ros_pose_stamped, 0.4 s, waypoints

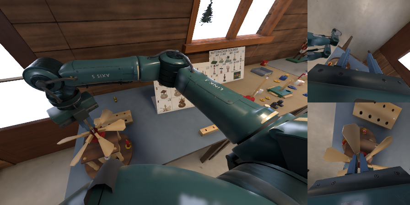R 391 121 226, 2 -1 -100, 51 -86 1, 8. L 327 469 285, 0 -1 -100, 89 45 0, 51. Base. Head -20 43. Camera 107 -28 549, 68 -25 -69, -34 -94 0
right_pose: {position: {x: 0.3908, y: 0.1212, z: 0.2261}, orientation: {x: 0.965, y: 0.263, z: 0.007, w: 0.005}}
right_gripper: {position: 0.0082}
left_pose: {position: {x: 0.3267, y: 0.4689, z: 0.2850}, orientation: {x: 0.523, y: 0.852, z: -0.003, w: 0.000}}
left_gripper: {position: 0.0505}
base: {forward: 0.0000, left: 0.0000, turn_left: 0.000}
head: {pan: -0.350, tilt: 0.758}

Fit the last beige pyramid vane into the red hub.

right_pose: {position: {x: 0.3907, y: 0.1213, z: 0.2172}, orientation: {x: 0.965, y: 0.263, z: 0.007, w: 0.004}}
right_gripper: {position: 0.0058}
left_pose: {position: {x: 0.3264, y: 0.4692, z: 0.2844}, orientation: {x: 0.529, y: 0.849, z: -0.003, w: 0.000}}
base: {forward: -0.0001, left: -0.0002, turn_left: 0.000}
head: {pan: -0.353, tilt: 0.758}
